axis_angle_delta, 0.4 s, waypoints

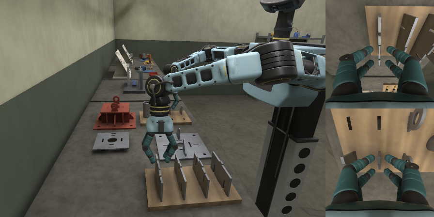R 431 -359 63, -1 12 -99, 100 0 -1, 20, tips 19 -18 131, 19 19 131, -19 17 131, -19 -18 130. L 577 261 125, 0 21 -98, -100 0 0, 28, tips 19 22 131, 19 -22 131, -19 -22 131, -19 22 131. Base. Camera 659 820 498, -14 -93 -35, -99 14 3

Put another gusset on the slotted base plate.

right position: 0.0 0.0 -2.5; rotation: -0.05 -0.87 0.50 0.8; gripper: 0.8; thumb: 0.0 0.7 0.0; index: 0.0 -0.6 0.0; middle: 0.0 -0.8 0.0; ring: 0.0 0.5 0.0
left position: 0.0 0.0 0.0; gripper: 2.9; thumb: 0.0 0.0 0.0; index: 0.0 -0.1 0.0; middle: 0.0 -0.1 0.0; ring: 0.0 0.1 0.0
base: 0.0 0.0 0.0
